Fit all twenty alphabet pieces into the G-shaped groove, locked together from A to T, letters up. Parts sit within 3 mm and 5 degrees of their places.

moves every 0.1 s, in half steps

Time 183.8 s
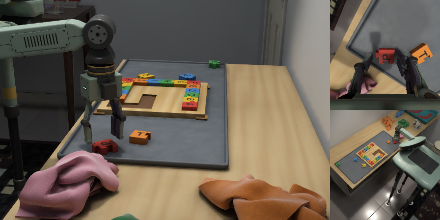C520 R465618530500600500583500555063e376569541

R500520500
R501516502
R498510501500500500479
R498504501
R500502500
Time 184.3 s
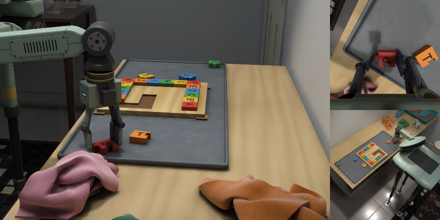C520 R465621530500600500583500555057e376571540

hold
R500502500
hold
hold
hold
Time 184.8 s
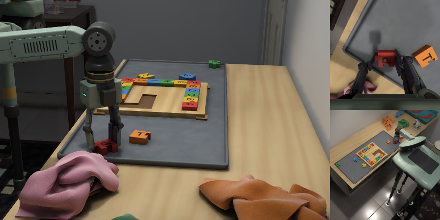C520 R465621530500600500583500555051e376571540

R500500500
R500488500
R500474500
R502454503
R501444506
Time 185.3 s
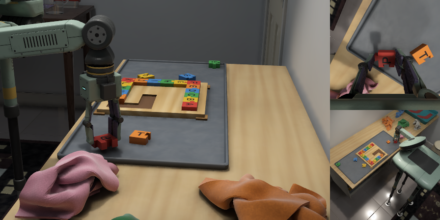C520 R465616530500600500583500555051e376568541

R500450512e503456505
R498464515e496446509
R498482513
hold
R500500500
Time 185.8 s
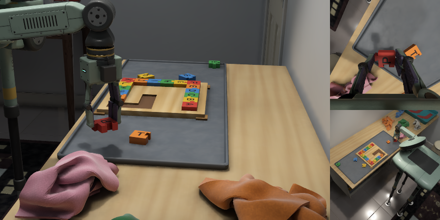C520 R465608533500600500583500555051e376560542

hold
hold
hold
R500500504500506500500
R501500509500514500500
R500500519500532500500
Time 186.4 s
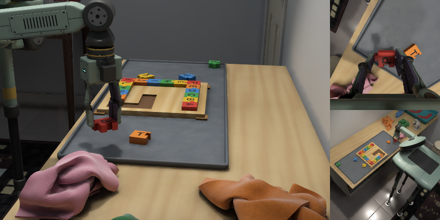C520 R465608534500600500586500551051e376559542

R500500531500552500500
R501502544500572500500
R502502553500584500500
R500502558500592500500
R500500558502594499500
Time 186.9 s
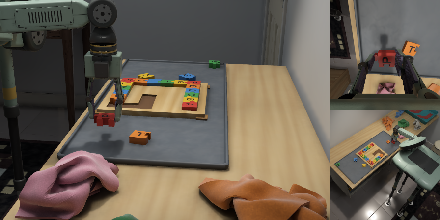C520 R465608545500600499599500489051e375554543

R499498559502596499500
R500498561502598499500
R500500558502596499500e506480506
R501502556502594499500e508490502
R502500557502594499500e512494500
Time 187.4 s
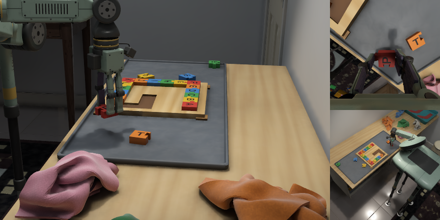C520 R465608561500600500556500417051e376547545

R505496558500594500500e520496497
R505496558500598500500e521498496
R502500557503596501500e524500497
R502500557502594499500e522498498
R503500559500596500500e527502495
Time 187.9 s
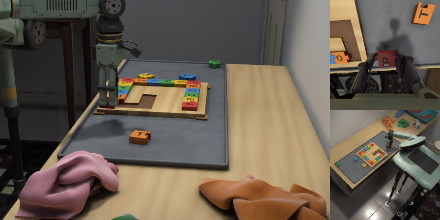C520 R466608576500600500474500403051e381546545

R503500559500596500500e533510492
R503502559503594501500e531498497
R500504558502594499500e531502497
R499506557500594500500e531494500
R500510554500592500500e536504497
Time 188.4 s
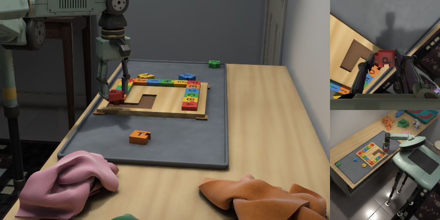C520 R467609591500600499410500457051e390546544

R500516549501586502500e534500498
R500518538502568499500e523492503
R500516526500548500500e514484503
R499510514500526500500
R501506506500510500500
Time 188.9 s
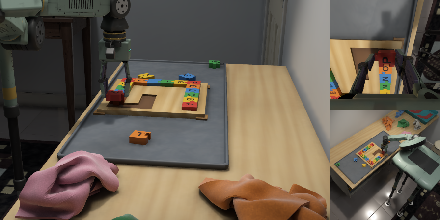C520 R467613600500600499400500509051e396544545

hold
R500502500
hold
hold
hold
R500504500
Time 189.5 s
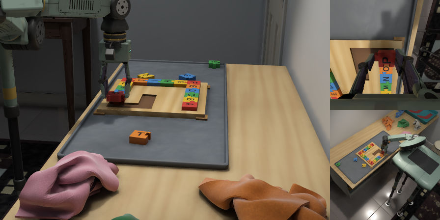C520 R467613600500600499401500510051e396544545

R500508500
R500510500
hold
R500502500
hold
hold
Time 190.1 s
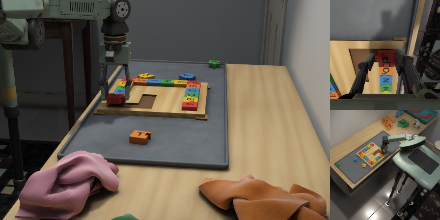C520 R467615600500600499401500510051e397544544

R500506500
R498512501
R498514501
R500512500
R500512500
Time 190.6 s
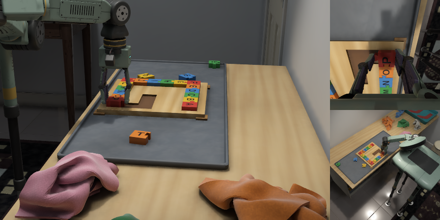C520 R467618600500600499401500510051e397545544

R500510500
R500506500
hold
hold
R500500500500500500515
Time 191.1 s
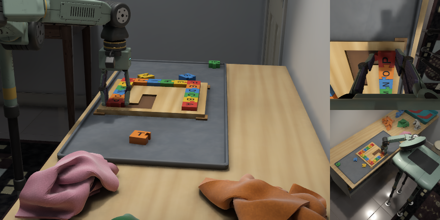C520 R467619600500600500401500510051e397545544

R500500500500500500512
hold
hold
hold
R500494500
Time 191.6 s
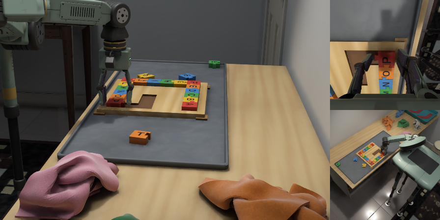C520 R467619600500600500401500510063e397545544

R501488502
R501480506500496500500
R502476515500488500488
R507472535500470500500
R511472557500450500500
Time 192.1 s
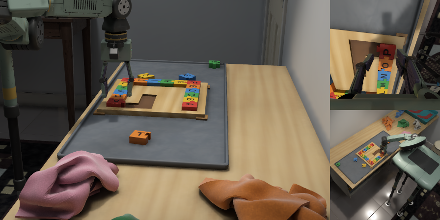C520 R468613606500600499400500495056e400544545

R517476581501430502500
R523484596501420502500
R527490605500412500500e624514527
R525496606500408500500
R523500603502410499500
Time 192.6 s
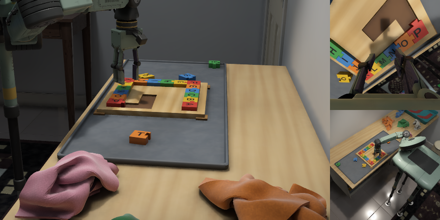C520 R474609631500600499431499427051e428545551

R524500605502408499500
R524502600502412499500
R524502605503410501500
R524506608501408502500
R523510603500412500500e592528585
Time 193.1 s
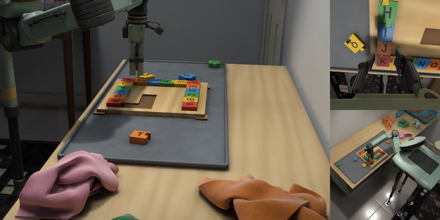C520 R480610659499600499507499400051e456549569

R524514600502414499500e581534582
R522518590502420499500
R518520571502438499500
R513520553502454499500
R508516528502476499500
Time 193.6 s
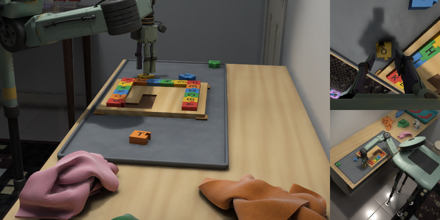C520 R485615678499600499560500420051e473556588

R504510510502492499500
R501506502502498499500
hold
hold
hold
R501506502
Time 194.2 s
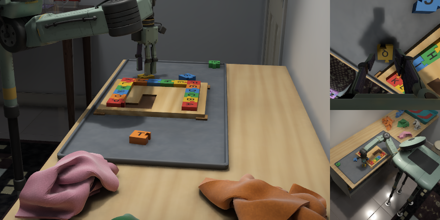C520 R485616679500600500561500421051e473557589

R501514502
R503520501
R502518499
R502514499
R500510500500500500482
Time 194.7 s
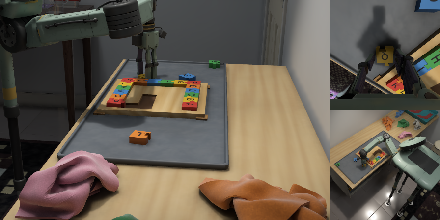C520 R485620679500600500561500421052e474559589

R501506502
hold
hold
hold
hold
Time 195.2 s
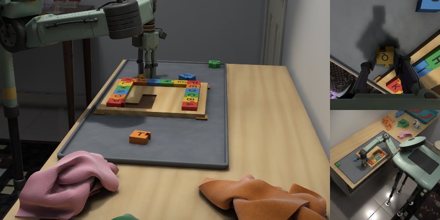C520 R485621679500600500561500421043e474559589

hold
hold
hold
R500488500
R499472498
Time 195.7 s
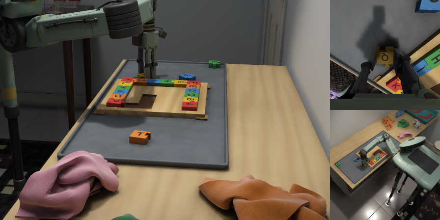C520 R486619679500600500561500421042e474559589

R500454496
R498446492
R499450487
R498464482
R499482487
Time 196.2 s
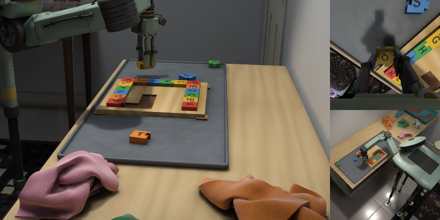C520 R485608676500600500561500421042e471553587

hold
hold
R500500496500496500500
R501500486500488500500
R498500466500470500500
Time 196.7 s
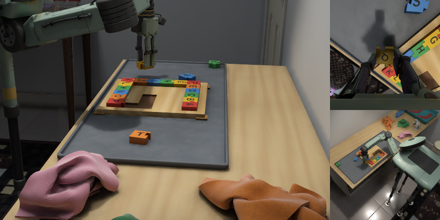C520 R485608674500600500566500425042e470554585

R497500445500450500500
R494500424500430500500
R491500409500416500500e455546422
R490500403500410500500e439526420
R488502400498408501500e429512422
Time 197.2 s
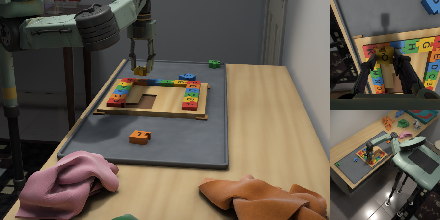C520 R483608652501600501599500484042e459561568

R486502401498408501500e420498427
R488500400498406501500e415500430
R491498400498406501500e409492436
R489500401498406501500e409500443
R492502402500408500500e407500451
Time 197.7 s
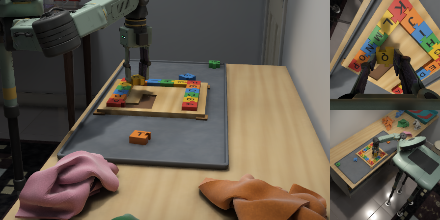C520 R480608626500600501578500563042e437562550

R491506398500406500500e404500458
R492510402497410499500e411502465
R491514412497418499500e421506474
R494516429498432501500e435498481
R496514451500454500500e454496490
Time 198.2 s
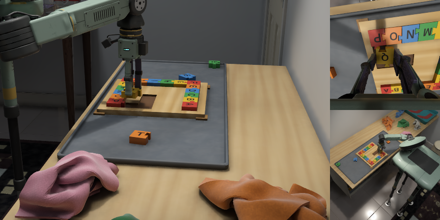C520 R478611603500600501518500598042e414563542

R498510473500474500500e479502496
R499506491499490498500
R502504499
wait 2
R500500500
hold
R499502498
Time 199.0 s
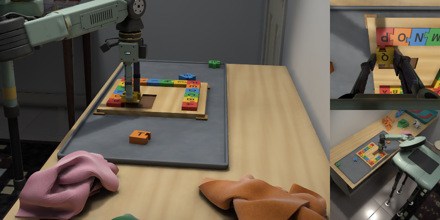C520 R477613601500600500511500599042e411564541

R499506498
R497510499
R498512501
hold
hold
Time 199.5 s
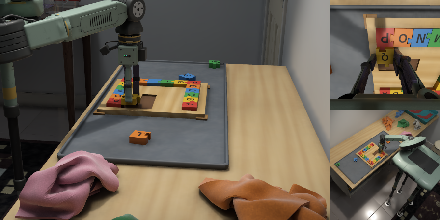C520 R477615601500600500511500599042e411565541

hold
R500506500
R500512500
R500516500
R500514500
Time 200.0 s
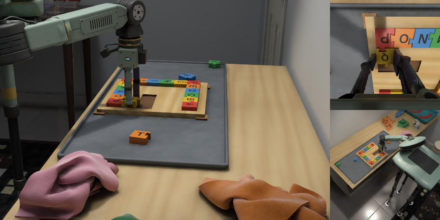C520 R477617601500600500511500599042e411566540

R500512500
R500510500
R500506500
hold
R500502500
hold
R500502500500500500514
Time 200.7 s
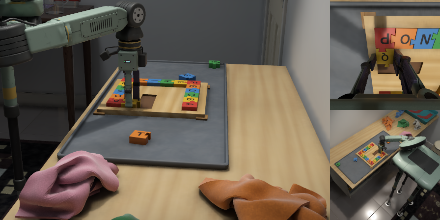C520 R477619601500600500511500599042e411567540

R500502500500500500511
hold
hold
R500498500
R500492500
